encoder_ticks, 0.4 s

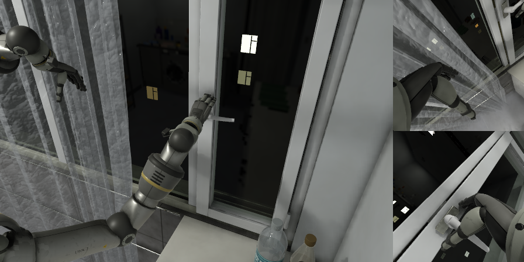R joints 56 18 17 83 33 -49 -25, 718 -399 1432, 88 0 -47, 47 0 88, 81, tips 13 -10 103, 18 89 104, 4 92 105, -11 89 102, -24 88 86. L joints 130 13 -85 79 -88 96 -114, 496 -41 1519, 0 0 -100, -100 0 0, 81, tips 13 10 103, 18 -89 104, 3 -89 105, -11 -90 102, -24 -88 86. Torso joints 380. Camera -76 -704 1849, 80 33 -50, 39 -92 2
2691,2253,2242,2987,2429,1494,1762,81,13,-10,103,18,89,104,4,92,105,-11,89,102,-24,88,86,3531,2191,1079,2942,1050,3142,753,81,13,10,103,18,-89,104,3,-89,105,-11,-90,102,-24,-88,86,380

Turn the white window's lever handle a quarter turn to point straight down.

2688,2289,2255,2982,2457,1457,1760,61,13,3,105,18,76,105,3,74,105,-10,75,102,-24,79,91,3531,2191,1079,2941,1049,3141,753,81,13,10,103,18,-89,104,3,-89,105,-11,-90,102,-24,-88,86,380
